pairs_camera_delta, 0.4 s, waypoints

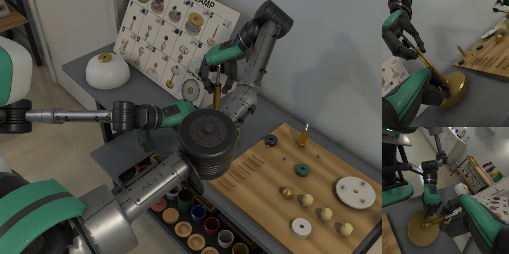R 66 -95 961, 0 71 70, -95 -22 22, 17, tips 15 31 125, 24 63 126, 6 64 125, -10 40 65, -21 40 59. L 23 16 1044, 47 48 75, -80 59 12, 0, tips 10 -52 119, 16 -57 127, 6 -44 69, -10 -42 61, -21 -40 56. Base. Camera 770, 1 -71 -71

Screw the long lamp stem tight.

R: position x=+2 y=+0 z=+3 rotation rx=-0.1 ry=+4.6 rz=+5.0 grip=-17 thumb thumb_x=+0 thumb_y=+2 thumb_z=-1 index index_x=-1 index_y=-3 index_z=+0 middle middle_x=+0 middle_y=-8 middle_z=+0 ring ring_x=+0 ring_y=+0 ring_z=+0 little little_x=-1 little_y=+0 little_z=+0 | L: position x=+0 y=+11 z=+18 rotation rx=-0.6 ry=-1.6 rz=+1.0 grip=+1 thumb thumb_x=+6 thumb_y=+5 thumb_z=+3 index index_x=+3 index_y=+15 index_z=-4 middle middle_x=+0 middle_y=+0 middle_z=+0 ring ring_x=+0 ring_y=+0 ring_z=-1 little little_x=+0 little_y=+0 little_z=+0 | base forward=+0 left=+0 turn_left=+0.0
